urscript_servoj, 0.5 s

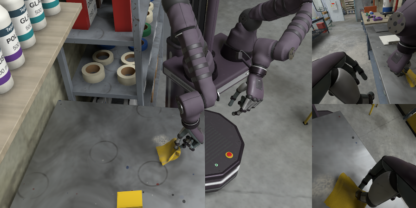R joints 67 7 36 120 -21 46 -83, 336 -527 948, -23 -46 -86, 38 77 -51, 0, tips 15 31 141, 15 46 142, 7 37 68, -9 35 59, -22 35 54. L joints -12 47 47 96 118 -30 -115, 400 -317 1080, -27 -42 -87, -85 53 0, 17, tips 15 -18 139, 15 -66 141, 7 -35 80, -9 -32 70, -22 -32 63. Torso joints 542. Camera 886 -1092 1968, -55 45 -71, 63 77 0
servoj([1.1774, 0.1235, 0.6240, 2.0926, -0.3655, 0.8027, -1.4484]) # right
rq_move(255) # right
set_thumb([0.015, 0.031, 0.141]) # right
set_index([0.015, 0.046, 0.142]) # right
set_middle([0.007, 0.037, 0.068]) # right
set_ring([-0.009, 0.035, 0.059]) # right
set_little([-0.022, 0.035, 0.054]) # right
servoj([-0.2153, 0.8259, 0.8119, 1.6675, 2.0664, -0.5219, -2.0133]) # left
rq_move(217) # left
set_thumb([0.015, -0.018, 0.139]) # left
set_index([0.015, -0.066, 0.141]) # left
set_middle([0.007, -0.035, 0.080]) # left
set_ring([-0.009, -0.032, 0.070]) # left
set_little([-0.022, -0.032, 0.063]) # left
set_torso([0.542])

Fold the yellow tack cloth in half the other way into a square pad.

servoj([1.2066, 0.1705, 0.7257, 2.1538, -0.4032, 0.7293, -1.3380]) # right
set_thumb([0.016, 0.043, 0.138]) # right
set_index([0.016, 0.037, 0.138]) # right
set_middle([0.007, 0.037, 0.067]) # right
set_little([-0.022, 0.034, 0.054]) # right
set_index([0.015, -0.066, 0.140]) # left
set_middle([0.007, -0.034, 0.079]) # left
set_ring([-0.009, -0.033, 0.070]) # left
set_little([-0.023, -0.032, 0.062]) # left
